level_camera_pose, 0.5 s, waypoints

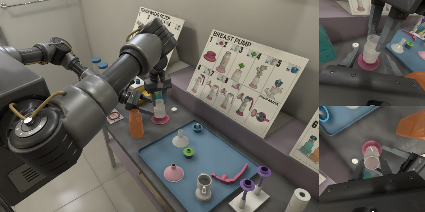R -37 608 864, 0 100 1, -93 0 -38, 40. L -67 641 869, 91 38 -14, -15 0 -99, 75. Base. Camera 710, -3 59 81, 100 6 0
R491652466500600501407500462040 L483660467591538486485500401075 B500500500

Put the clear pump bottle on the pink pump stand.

R491652466500600501407500462030 L492665466592537486485501401075
